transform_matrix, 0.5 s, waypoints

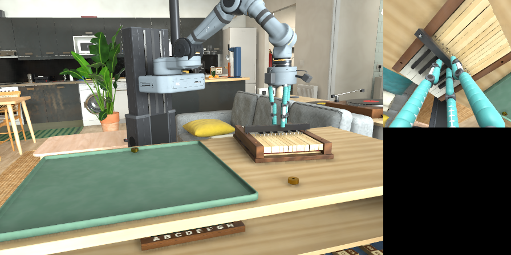R 641 40 90, 0 0 -100, 75 -66 0, 28. Base. Camera 1149 -894 303, -71 68 -21, 70 72 -4
matrix: 0.656 0.754 0.003 0.641 0.754 -0.656 -0.001 0.040 0.002 0.003 -1.000 0.090; gripper: 0.028
base: 0.000 0.000 0.000

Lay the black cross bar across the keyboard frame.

matrix: 0.657 0.754 0.004 0.640 0.754 -0.657 -0.001 0.040 0.002 0.004 -1.000 0.084; gripper: 0.019
